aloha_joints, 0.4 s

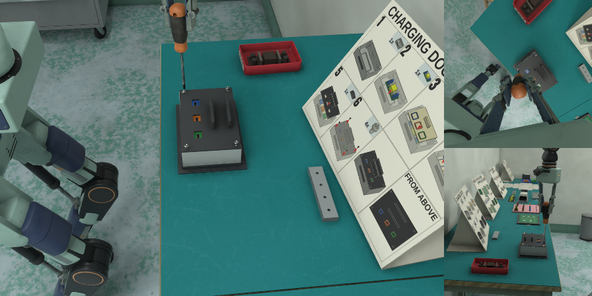R joints 41 12 55 116 -12 58 -46, 418 57 241, 1 -1 -100, 91 -41 1, 31. Torso joints 356. Base. Camera 435 -707 687, 6 67 -74, 100 -8 0
[0.714, 0.207, 0.957, 2.022, -0.208, 1.006, -0.799, 0.22, 0.356, 0.000, 0.000, 0.000]

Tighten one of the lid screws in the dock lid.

[0.903, 0.239, 1.174, 2.051, -0.265, 1.013, -1.687, 0.00, 0.356, 0.000, 0.000, 0.000]
